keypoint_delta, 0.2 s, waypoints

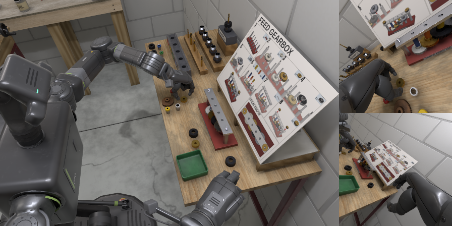R 75 616 273, 32 86 39, 55 -50 67, 51, tips 15 14 124, 23 79 126, 6 79 125, -10 40 66, -21 39 59. L -15 746 761, 0 100 0, -92 0 -40, 24, tips 15 -20 124, 15 -74 125, 6 -44 74, -10 -40 66, -22 -39 60. Base. Camera 782, -8 74 66, 99 10 0

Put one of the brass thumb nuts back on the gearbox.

R500500500499500500499500500t500501500i500501499m500499500r500500500l500500499 L499513500504500502496500499t500500500i500500500m500500500r500499500l500500500 B500500500
